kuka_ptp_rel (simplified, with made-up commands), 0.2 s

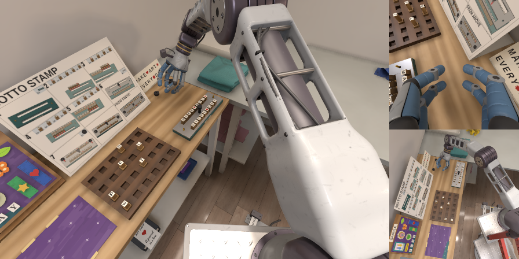R joints -18 63 59 33 76 -35, 884 332 81, -36 44 -82, 77 64 0, 33, tips 18 -25 147, 18 25 146, -18 25 147, -18 -25 147. Torso joints 430. Base. Head 2 52. Camera 278 193 578, 61 2 -79, 4 -100 0

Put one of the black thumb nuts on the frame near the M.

PTP_REL {A1 -1.64, A2 4.28, A3 -8.93, A4 1.54, A5 0.54, A6 7.98}
GRIP(33.2)
